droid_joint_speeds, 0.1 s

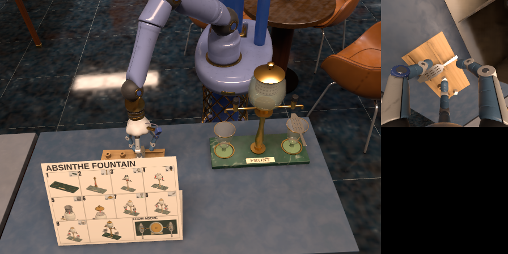R joints 41 47 13 94 1 29 18, 555 -251 112, 26 4 -97, 61 -78 13, 54, tips 0 -35 147, 30 17 147, -31 18 147. Torso joints 589. Base. Camera 1267 106 1065, -66 -15 -74, -17 98 -5

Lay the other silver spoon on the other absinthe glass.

[0.05, 0.32, -0.03, -0.16, -0.02, -0.14, -0.12, 0.62, 0.000, 0.000, 0.000, 0.000, 0.000, 0.000, 0.000, 0.000, 0.000, 0.000, 0.000, 0.000, 0.00]
